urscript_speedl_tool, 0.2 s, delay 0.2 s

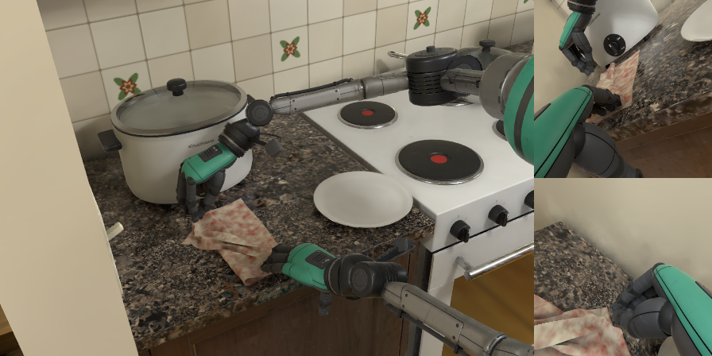R -168 611 832, -23 97 -12, -85 -26 -47, 0, tips 15 45 123, 21 56 127, 4 50 125, -13 50 122, -28 52 109. L 18 679 699, -26 92 30, 62 40 -68, 96, tips 15 12 123, 21 -106 124, 4 -107 125, -13 -107 122, -28 -104 102. Camera 669, -3 54 84, 100 6 0

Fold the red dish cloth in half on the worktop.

speedl(in_tool([0.003, 0.005, 0.014, 0.23, 0.01, -0.14]), a=5) # right
rq_move(191) # right
set_thumb([-0.001, -0.061, 0.000]) # right
set_index([0.000, 0.062, 0.003]) # right
set_middle([0.000, 0.049, -0.002]) # right
set_ring([0.000, 0.047, 0.000]) # right
set_little([0.000, 0.059, 0.000]) # right
speedl(in_tool([0.000, 0.000, 0.000, 0.00, 0.00, 0.00]), a=5) # left
rq_move(0) # left
set_thumb([0.000, 0.000, 0.000]) # left
set_index([0.000, 0.000, 0.000]) # left
set_middle([0.000, 0.000, 0.000]) # left
set_ring([0.000, 0.000, 0.000]) # left
set_little([0.000, 0.000, 0.000]) # left
